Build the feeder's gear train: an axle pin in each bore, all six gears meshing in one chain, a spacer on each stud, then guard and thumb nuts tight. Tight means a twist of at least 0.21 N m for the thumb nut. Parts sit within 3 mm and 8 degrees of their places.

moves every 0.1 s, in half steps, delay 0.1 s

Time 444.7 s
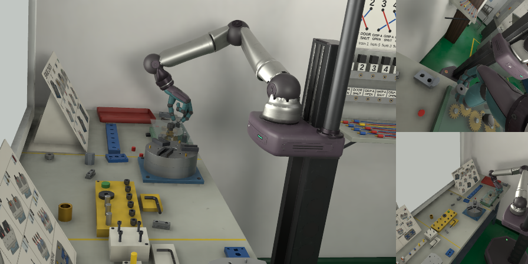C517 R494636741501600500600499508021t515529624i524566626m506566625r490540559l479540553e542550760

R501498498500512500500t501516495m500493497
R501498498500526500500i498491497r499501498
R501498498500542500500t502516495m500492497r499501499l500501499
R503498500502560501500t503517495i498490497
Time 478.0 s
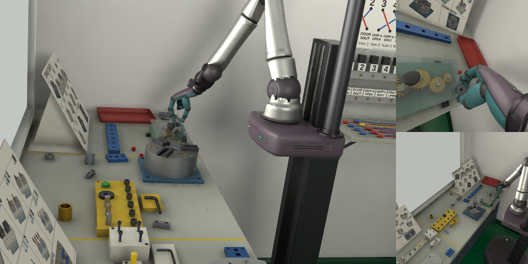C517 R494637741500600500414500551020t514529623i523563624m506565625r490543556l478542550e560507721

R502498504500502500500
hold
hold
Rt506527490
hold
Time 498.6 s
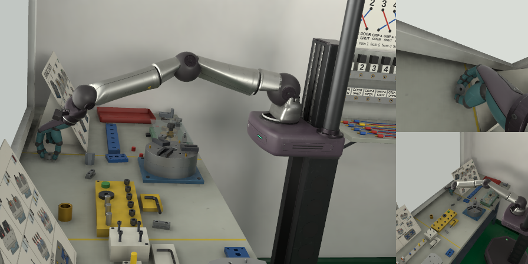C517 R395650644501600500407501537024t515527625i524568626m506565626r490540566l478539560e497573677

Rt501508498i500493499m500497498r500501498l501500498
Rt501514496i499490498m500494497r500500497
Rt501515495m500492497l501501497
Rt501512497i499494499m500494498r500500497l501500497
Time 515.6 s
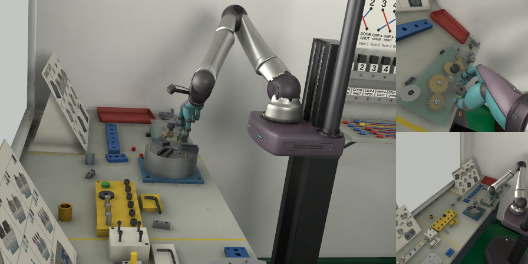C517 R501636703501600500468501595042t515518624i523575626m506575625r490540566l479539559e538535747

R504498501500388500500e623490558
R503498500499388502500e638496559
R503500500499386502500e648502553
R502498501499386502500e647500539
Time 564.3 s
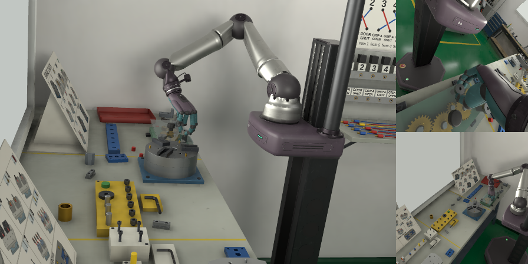C517 R501637704501600501566500425020t514529624i525565625m506563625r490542556l478542551e547543758

R502500501499588502500
R503498503499588502500
R503498503502586501500
R502498501500586500500
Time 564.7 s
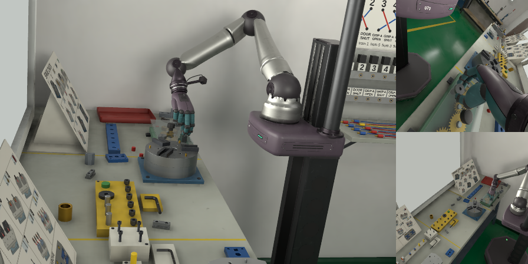C517 R501637704501600500529500404020t515529624i525565625m506563625r490542556l478542551e555539760

R502500501500586500500
R502498501502588501500
R504498501502588501500
R504498501502588501500
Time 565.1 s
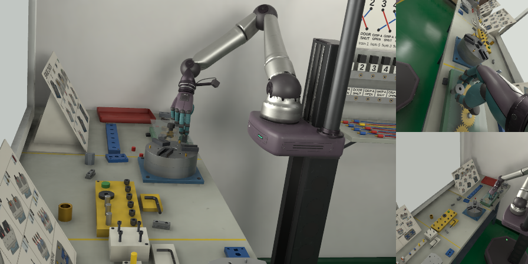C517 R501637704501600500481500402020t515529624i525565625m506563625r490542556l478542551e566533758

R504498501500588500500
R504498501500588500500
R504498501502588501500t505527490i497484494m500488495r500501499
R504498501502588501500
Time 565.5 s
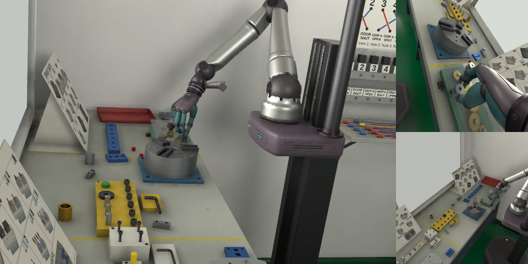C517 R501637704501600500432501427020t515529624i525565625m506563625r490542556l478542551e574522750

R503498500502586501500
R504500498502586501500
R504500498502586501500
R504498498502588501500
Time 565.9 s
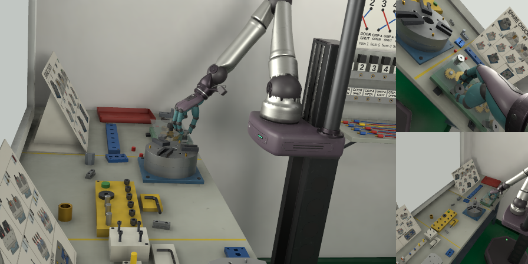C517 R501637704501600500407500462020t515529624i525565625m507562625r490543556l478542551e574515741

R504498498500588500500
R504498498501588498500e449462395
R504498498503586500500e448472405
R503498497503584500500
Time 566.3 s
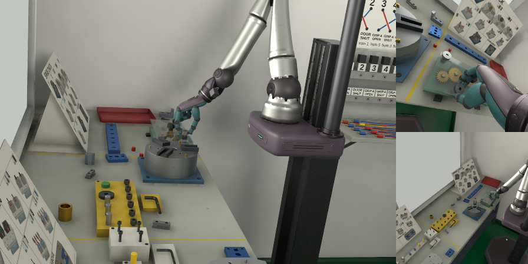C517 R502637704500600499401501511020t515529624i525564625m507562625r490543556l478542551e567508726

R503498497503576500500
R503498497501566498500
R503500497501552498500
R503500497501540498500
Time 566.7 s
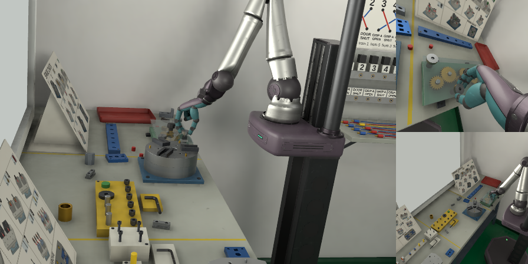C517 R502637704500600500415500553020t516529624i525564625m507562625r490543556l478542551e558506714

R503500497500524500500
R501498498500512500500
hold
hold
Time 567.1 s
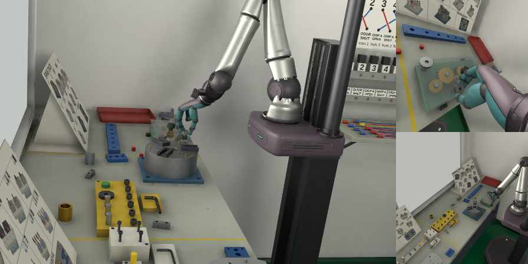C517 R502637704500600500421500562019t515529624i525565625m507562625r490543556l478542551e556506713

hold
R501500498500506500500
R501500498500512500500
R501498498500522500500
R501498498500530500500t506527490i496483495m499489496
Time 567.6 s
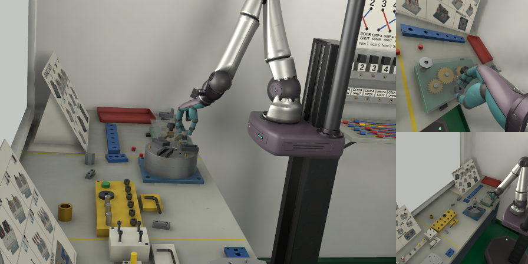C517 R502637704500600500424500565019t515529624i525564625m507562625r490543556l478542551e555506713

R501498498500536500500e475510502
R501498498500542500500e471512504
R501500498500546500500
R503500497500548500500
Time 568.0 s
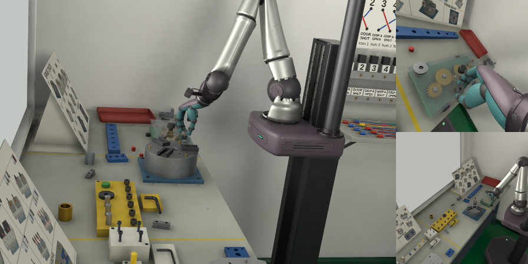C517 R502637704500600500436500577019t515529624i525564626m506562625r490543556l478542551e552507713

R504500498500548500500
R504500498500548500500
R504500498498544499500t509527490i496483493m500488495
R504500498500540497500
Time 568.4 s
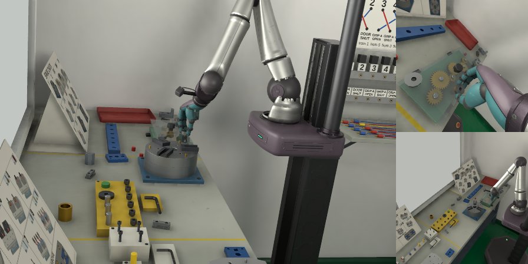C517 R502637704500600500461500592019t513529623i525565626m506563625r490543556l478542551e545510713

R504498498498532499500
R500498497500526500500
hold
hold
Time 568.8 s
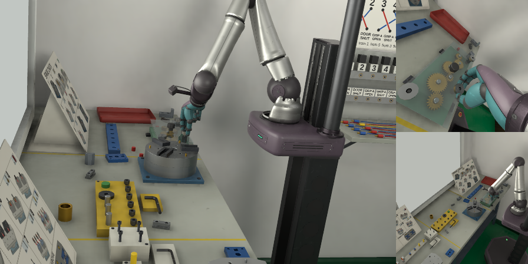C517 R502637704501600500478500597019t513530623i523565625m506562625r490543556l478542551e543511713

hold
hold
Rt511526490
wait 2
Rt506514496i499491497m500494497
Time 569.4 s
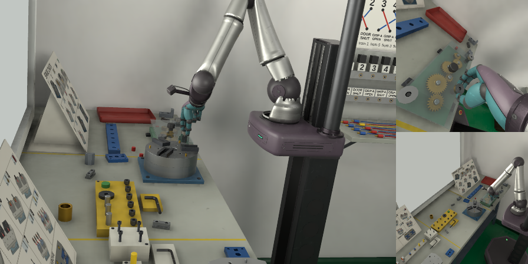C517 R502637704501600501480500598019t513530623i523565625m506562625r490543556l478542551e542512713

Rt499500500i500499500m500499500
Rt500498500i500502500m500502500
Rt500496500i499504500m500504500
Rt501496500i499504500m500504500
hold
Ri500501500
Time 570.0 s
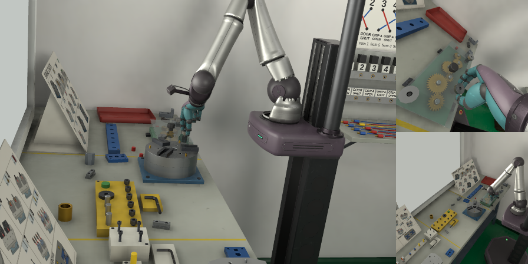C517 R502637703501600500480500598027t512526623i523570625m506567626r490543556l478542551e542512713

Ri500499500
Rt501494501i501504500m500507500r500499504l500498504
Rt502494501r500499503l500499503
Rr500498507l501498506
Rr500499504l500499503
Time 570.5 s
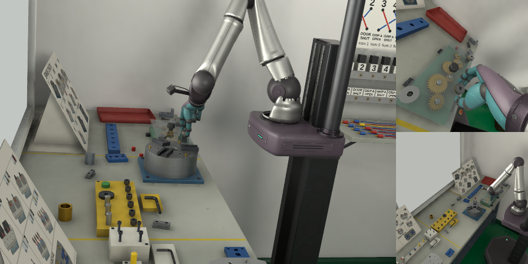C517 R502637703500600500480500598037t513521624i523573626m506573626r490542558l478540553e542512713

Rt501499500i500501500
Rr500500502l500500502
Rr500500502
Rr500500502
Rr500500502l500500502
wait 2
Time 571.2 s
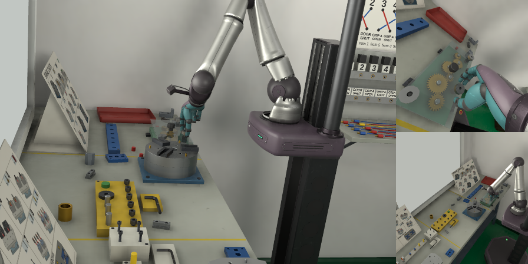C517 R502637703500600500480500598041t515519624i524575626m506575626r490541565l478539559e542512713

Rr500500501l501500501
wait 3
R500500503t500501500i500499500m500499500
Rt501506499i500497499m500496499r500500499l500500499
Rt500503500i500496500m500497500r500499500
Rt501507499i500496500m500496499r500500499
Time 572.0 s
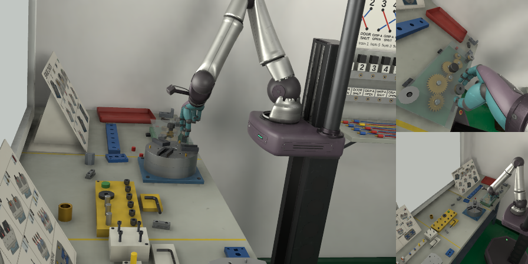C517 R502637704501600500480500598035t515523624i524573625m506572625r490540566l479539559e542512713

Rt500502500i500497500m500496500r500500501
Rt500503500i500495500m500495500l500500501
Rt499502501i500495500m500495500
Rm500495500
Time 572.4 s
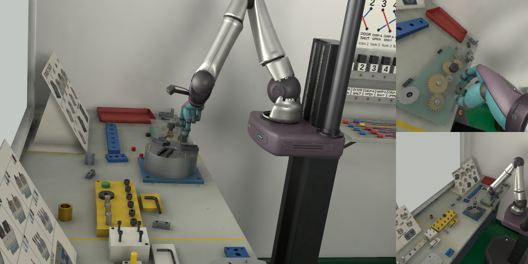C517 R502637704500600500480500598028t515525624i524568625m506568625r490540566l479539559e542512713

Rt500503500i500495500m500495500
Rt500505500i500499500m500498500
Rt500503499i500499499
Rt501514496i499494498m500494497r500500498l500500498
Rt502524492i498488496m499488495r500500497
Rt503529489i498484495m499485493l501500497
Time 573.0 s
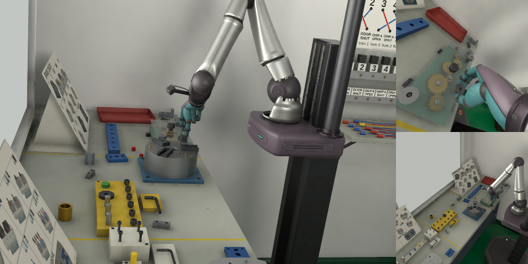C517 R502637704501600500480500598021t515529624i524566625m506564625r490540566l479539559e542512713

R502498501500502500500r500500497
R503498500500506500500t504528489r500500497l501501497
R503498500500510500500m500487494
R503498500500516500500r500500497l500500498
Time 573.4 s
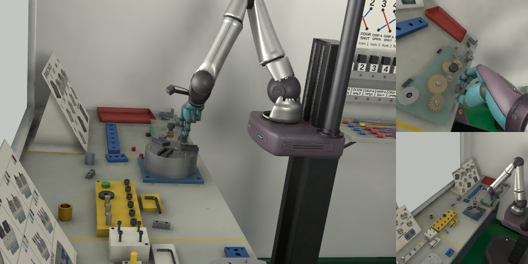C517 R502637703501600500482500598019t514530624i524565625m506563625r490540562l479540555e542512713

R502498501500522500500r500500497l500500498
R502498501500526500500
R502498501500528500500m499486494r500501497l500500498
R502498501500528500500
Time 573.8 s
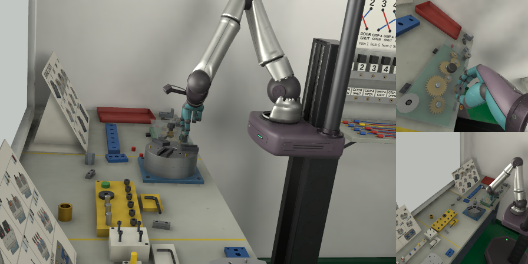C517 R502637703501600500493500600019t512530624i525565625m506564625r490540559l479540553e540513713

R503498500500530500500t507528490l500501498
R503498500500530500500
R503498500500528500500t510528489r500501499
R503498500500524500500
